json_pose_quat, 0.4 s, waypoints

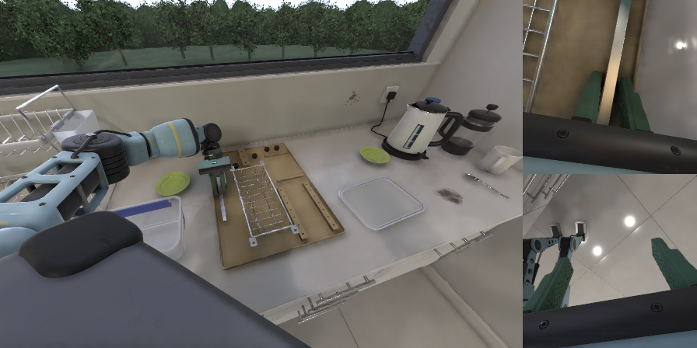R 354 -381 1107, 0 0 -100, 20 -98 0, 90. L 484 362 870, -45 -42 -79, -68 73 0, 20. Base. Head 26 43. Camera 171 37 1353, 65 33 -68, 45 -90 0
{"right": {"position": [0.354, -0.381, 1.107], "rotation": [0.002, -0.995, -0.102, 0.001], "gripper": 0.090}, "left": {"position": [0.484, 0.362, 0.870], "rotation": [0.303, 0.347, -0.879, 0.119], "gripper": 0.020}, "base": [0.000, 0.000, 0.000], "head": [0.462, 0.752]}

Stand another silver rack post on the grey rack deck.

{"left": {"position": [0.484, 0.361, 0.870], "rotation": [0.303, 0.343, -0.881, 0.118], "gripper": 0.000}}
